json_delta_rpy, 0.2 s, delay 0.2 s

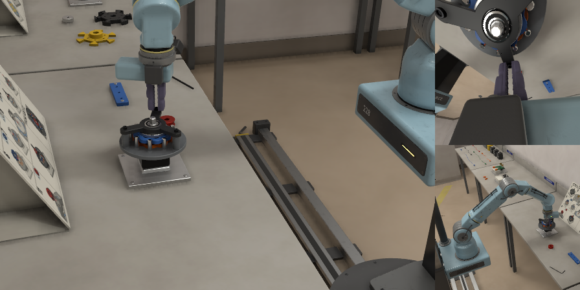R 655 -24 116, 0 2 -100, 92 -40 -1, 7. Base. Camera 921 1213 743, -26 -83 -49, -96 29 2

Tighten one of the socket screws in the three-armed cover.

{"arm": {"position": {"x": 0.5, "y": 0.7, "z": 0.0}, "rotation": {"roll": -0.1, "pitch": 0.0, "yaw": -16.0}, "grip": 0.08}}
